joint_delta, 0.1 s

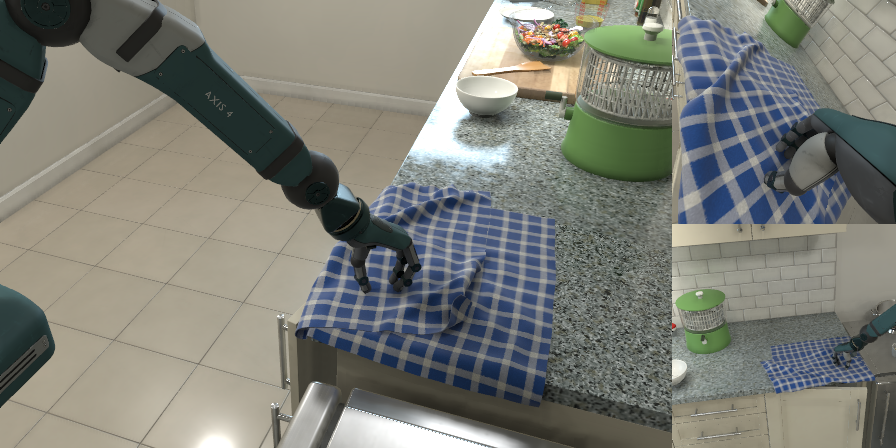R joints 53 33 107 3 0, 422 -461 926, 1 0 -100, 59 -81 1, 32, tips 15 23 124, 21 70 125, 4 70 125. Torso joints 631. Camera -310 -640 1523, 79 27 -55, 33 -94 1

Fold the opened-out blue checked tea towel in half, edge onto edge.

R502496514489498499t499500500i500500500m500501500
